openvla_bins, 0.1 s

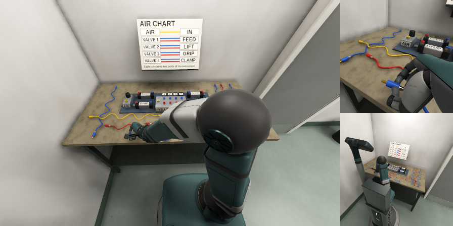R -233 130 654, -59 62 52, -19 -73 66, 1, tips 17 35 105, 18 57 108, 6 45 62. Base. Head 0 49. Camera 1473, 0 -66 -75

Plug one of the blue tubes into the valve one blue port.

130 120 124 131 130 124 0 128 128 128 128 128 128 128 128 128 128 128 128 128 128
